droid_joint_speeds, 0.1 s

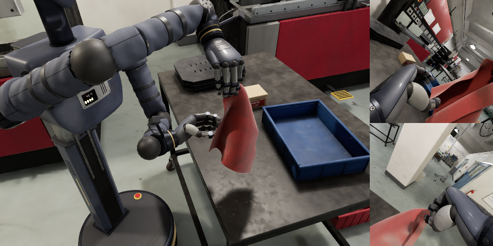R joints 116 -13 -94 65 -113 109 -78, 573 92 1248, 21 -14 -97, 79 -55 26, 0, tips 17 32 123, 19 47 124, 4 45 125, -12 47 122, -27 49 109. L joints 21 -1 -52 102 -85 -114 145, 501 131 1076, 93 38 -5, 37 -92 -9, 46, tips 15 -17 124, 21 -77 125, 4 -78 125, -13 -78 122, -28 -80 109. Torso joints 747. Camera 810 -461 1616, -46 64 -61, 84 54 -8

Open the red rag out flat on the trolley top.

[0.00, 0.02, 0.00, 0.04, 0.00, 0.01, 0.03, 1.00, 0.000, 0.000, 0.000, 0.000, 0.000, 0.000, 0.000, 0.000, 0.000, 0.000, 0.000, 0.000, 0.000, 0.000, 0.000, -0.04, -0.05, 0.22, -0.08, 0.00, 0.24, 0.05, 0.52, 0.000, 0.000, 0.000, 0.000, 0.000, 0.000, 0.000, 0.000, 0.000, 0.000, 0.000, 0.000, 0.000, 0.000, 0.000, 0.004]
